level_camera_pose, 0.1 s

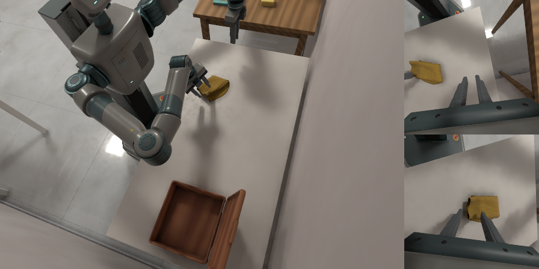R -105 977 681, 23 95 20, 72 -30 62, 54. L 53 908 918, -3 100 -6, 43 7 90, 24. Base. Camera 1042, -10 90 42, 99 11 0
R474744420523595520572470562054 L513727480497600494543507590024 B500500500

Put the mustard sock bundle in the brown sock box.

R474744421523595521572469562054
